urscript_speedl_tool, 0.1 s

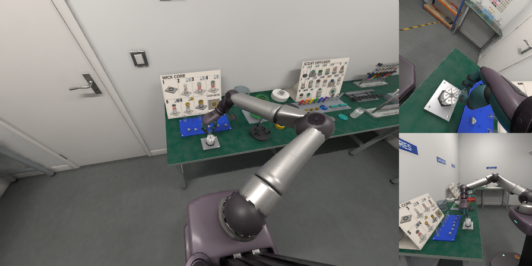R 58 624 507, 2 100 -4, -98 1 -22, 10, tips 16 33 124, 24 57 126, 6 60 125, -10 41 60, -21 40 55. Base. Head -9 52. Camera 1516, 0 79 62, 100 0 0

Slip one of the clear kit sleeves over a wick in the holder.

speedl(in_tool([0.000, 0.000, 0.009, 0.00, 0.00, 0.00]), a=5)
rq_move(255)
set_thumb([0.000, 0.000, 0.000])
set_index([0.000, 0.000, 0.000])
set_middle([0.000, 0.000, 0.000])
set_ring([0.000, 0.000, 0.000])
set_little([0.000, 0.000, 0.000])
set_base([0.000, 0.000, 0.00])
set_head([0.00, 0.00])
